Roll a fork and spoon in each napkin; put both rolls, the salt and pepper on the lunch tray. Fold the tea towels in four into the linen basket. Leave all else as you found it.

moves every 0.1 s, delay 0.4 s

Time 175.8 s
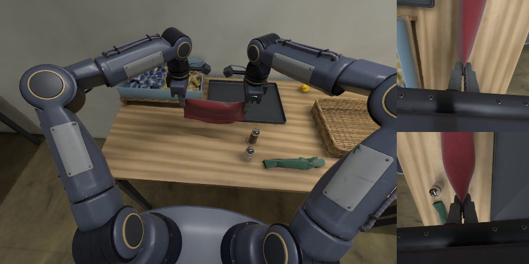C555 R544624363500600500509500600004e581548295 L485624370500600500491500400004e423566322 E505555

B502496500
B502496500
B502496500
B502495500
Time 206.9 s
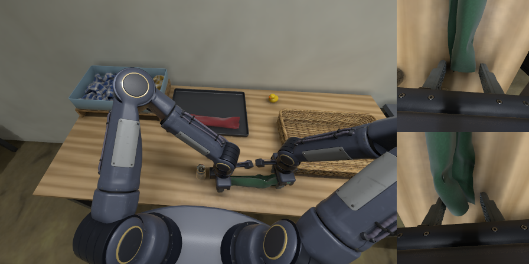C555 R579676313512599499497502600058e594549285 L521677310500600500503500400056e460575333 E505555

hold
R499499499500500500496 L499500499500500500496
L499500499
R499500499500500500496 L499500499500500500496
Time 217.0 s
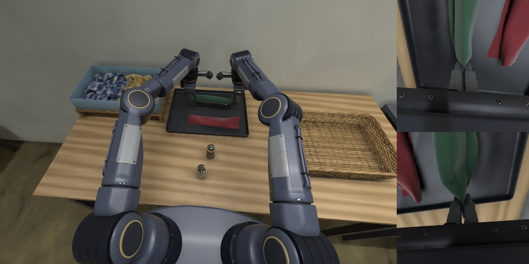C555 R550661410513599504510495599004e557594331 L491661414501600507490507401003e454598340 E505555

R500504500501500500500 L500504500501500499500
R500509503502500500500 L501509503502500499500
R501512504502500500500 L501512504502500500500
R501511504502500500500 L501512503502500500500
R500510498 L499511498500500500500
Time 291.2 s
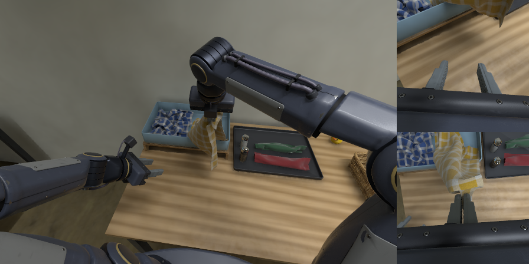C545 R510590355506593537599499486003e560538275 L463634339550570551571500430050e431534256 E508545

hold
hold
hold
hold
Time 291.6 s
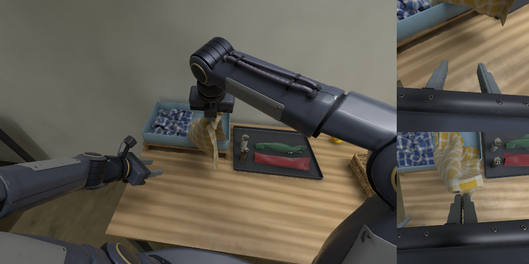C545 R510590355506593537599499486003e560538275 L463634339550570551571500430050e431534256 E508545

Le496502499
hold
Le494502499
hold
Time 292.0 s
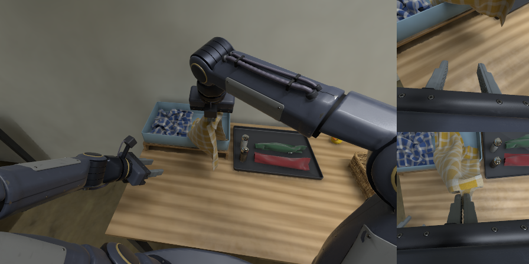C545 R510590355506593537599499486003e560538275 L463634339550570551571500430050e431534256 E508545

Le493502499
hold
Le495502499
hold
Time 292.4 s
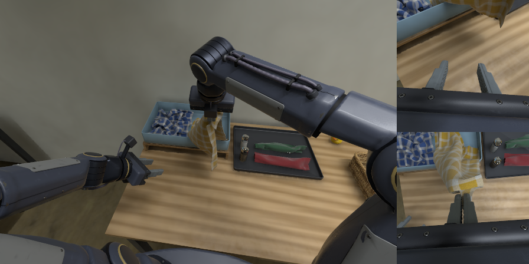C545 R510590355506593537599499486003e560538275 L463634339550570551571500430050e429535256 E508545

Le495502499
hold
Le494502499
hold
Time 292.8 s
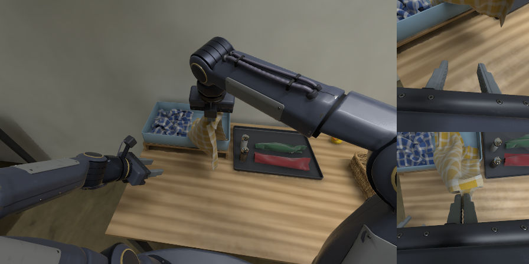C545 R510590355506593537599499486003e560538275 L463634339550570551571500430050e427536255 E508545

Le494502499
hold
Le494502499
hold
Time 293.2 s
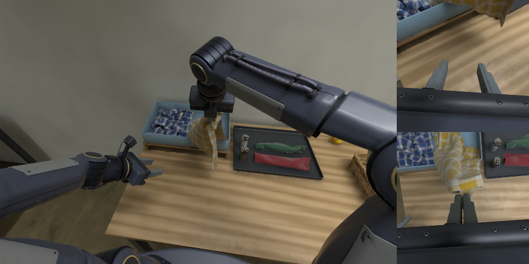C545 R510590355506593537599499486003e560538275 L463634339550570551571500430050e425536255 E508545

Le494503499
hold
Le493503499
Le491504499
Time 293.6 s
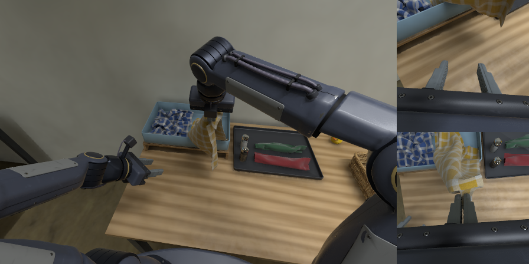C545 R510590355506593537599499486003e560538275 L463634339549571551572500430050e423537254 E508545

Le490504499
Le491504499
Le490505499
Le490505499
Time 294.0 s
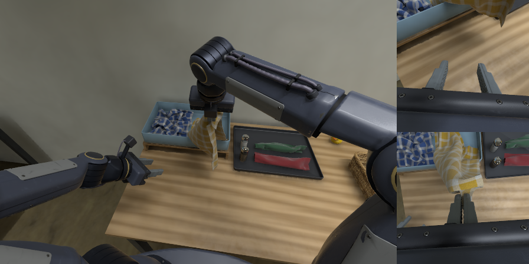C545 R510590355506593537599499486003e560538275 L463634339549570551572500430050e421538254 E508545

Le489506499
Le488507498
L502499499e489506499
R501499498 L513500497500498500500e497501504
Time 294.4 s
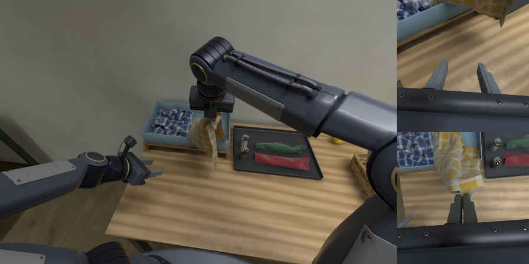C545 R510590355506593537599499486003e560538275 L463634339550570551571500430050e415541253 E508545

L526501495500496500500e507496509
L532502495500495501500e514492513
L532502495500495500500e518491515
L531501494500495500500e520490515
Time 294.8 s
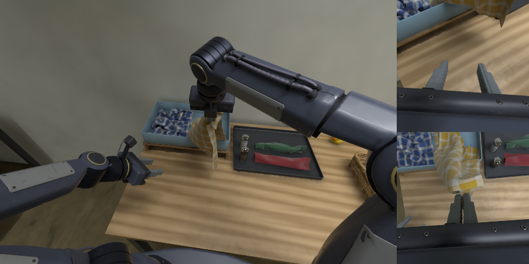C545 R510590355506593537599499486003e560538275 L464634339549570551572500430050e412543253 E508545

L530501494500495500500e523490514
L527500495500496500500e525491511
L523500496500496500500e527491508
L523500496500497500500e529491506
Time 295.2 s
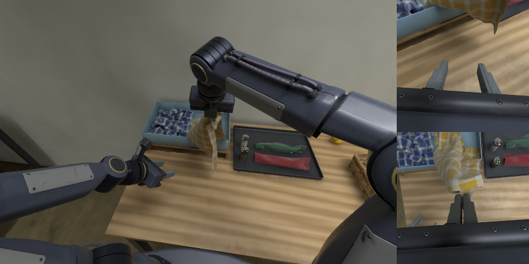C545 R510590355506593537599499486003e560538275 L477635337545571554577500436050e419539260 E508545

L526500495501496499500e535491505
L528501496501495499500e540492504
L529506500500495500500e544494511
L527511506500496500500e544498519
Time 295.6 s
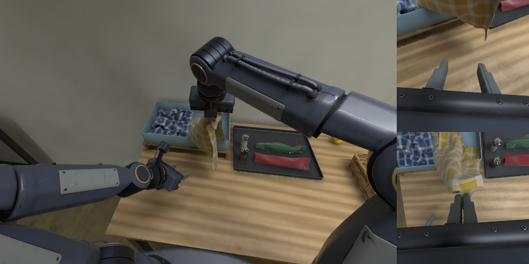C545 R510590355506593537599499486003e560538275 L488636336541571557581500441050e431535263 E508545

L525514509500496500500e544501522
L525515509500496500500e543504519
L525515508500496499500e543507516
L524513508500496499500e539508513
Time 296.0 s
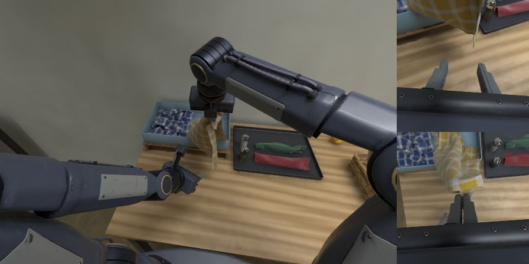C545 R510590355506593537599499486003e560538275 L499638336537571560585501447050e450532268 E508545

L515507505500497500500e523505507
L505502501e507502503
Le500500501
hold
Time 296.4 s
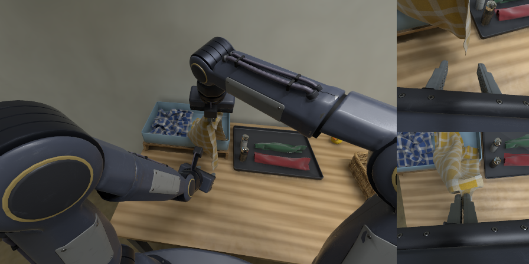C545 R510590355506593537599499486003e560538275 L510644340534571562588500452050e468535275 E508545

hold
hold
hold
L499499499
